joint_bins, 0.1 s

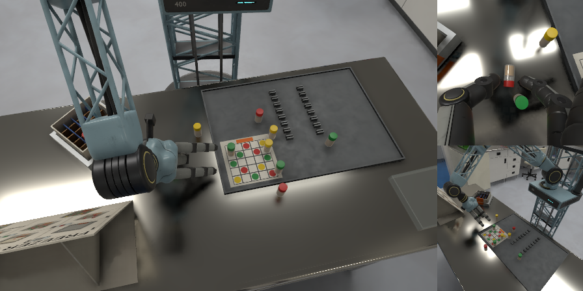R joints 28 54 29 87 -21 80 -74, 650 -97 914, -56 7 -82, 13 99 0, 34, tips 0 -30 176, 30 123 158, 0 27 178, -30 125 157. Torso joints 530. Camera 1022 31 1583, -51 2 -86, 4 100 0

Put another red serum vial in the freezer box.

127 129 128 128 127 126 127 56 128 128 128 128 128 128 128 128 128 128 128 128 128
